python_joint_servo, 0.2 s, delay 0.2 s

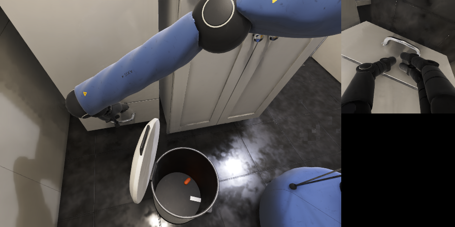R joints 72 28 -127 32 -66 0 89, 845 -703 140, -15 -49 -86, 94 20 -28, 8, tips 0 -16 176, 15 14 178, -15 13 178. Torso joints 394. Camera 739 -158 859, -17 -55 -82, -97 23 5
arm.servo_j([1.254, 0.496, -2.225, 0.552, -1.145, 0.006, 1.552])
arm.gripper.move(0.008)
arm.move_thumb(0.000, -0.016, 0.176)
arm.move_index(0.015, 0.014, 0.178)
arm.move_middle(-0.015, 0.013, 0.178)
torso.move(0.394)

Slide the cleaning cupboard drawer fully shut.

arm.servo_j([1.243, 0.514, -2.110, 0.574, -1.191, -0.104, 1.534])
arm.gripper.move(0.014)
arm.move_thumb(0.000, -0.020, 0.176)
arm.move_index(0.015, 0.019, 0.178)
arm.move_middle(-0.015, 0.021, 0.179)
torso.move(0.397)
